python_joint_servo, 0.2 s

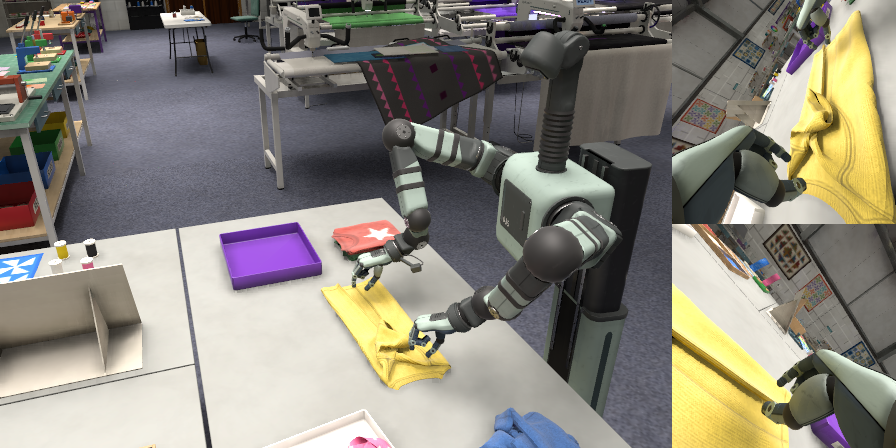R joints 114 11 30 129 53 67 25, 477 -150 54, 38 0 -93, 93 1 38, 14, tips 12 21 105, 13 58 105, 6 36 63, -8 34 56. L joints 123 44 10 143 -21 51 -87, 401 164 68, 28 0 -96, -84 49 -24, 15, tips 12 -20 104, 13 -59 105, 6 -36 62, -8 -34 56. Torso joints 709. Base. Camera 734 1169 893, -13 -89 -44, -99 16 -3
right.servo_j([1.993, 0.186, 0.525, 2.258, 0.927, 1.171, 0.430])
right.gripper.move(0.014)
right.move_thumb(0.012, 0.021, 0.105)
right.move_index(0.013, 0.058, 0.105)
right.move_middle(0.006, 0.036, 0.063)
right.move_ring(-0.008, 0.034, 0.056)
left.servo_j([2.151, 0.764, 0.178, 2.503, -0.371, 0.886, -1.527])
left.gripper.move(0.015)
left.move_thumb(0.012, -0.020, 0.104)
left.move_index(0.013, -0.059, 0.105)
left.move_middle(0.006, -0.036, 0.062)
left.move_ring(-0.008, -0.034, 0.056)
torso.move(0.709)
base.move(0.000, 0.000, 0.000)

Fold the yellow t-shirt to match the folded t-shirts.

right.servo_j([1.997, 0.186, 0.514, 2.258, 0.903, 1.172, 0.416])
right.move_thumb(0.013, 0.021, 0.104)
right.move_index(0.012, 0.057, 0.105)
right.move_middle(0.006, 0.036, 0.062)
left.servo_j([2.196, 0.640, 0.188, 2.500, -0.269, 0.917, -1.286])
left.gripper.move(0.016)
left.move_thumb(0.012, -0.019, 0.104)
left.move_index(0.013, -0.060, 0.105)
left.move_middle(0.005, -0.036, 0.062)
left.move_ring(-0.008, -0.034, 0.055)
base.move(0.000, 0.000, -0.001)
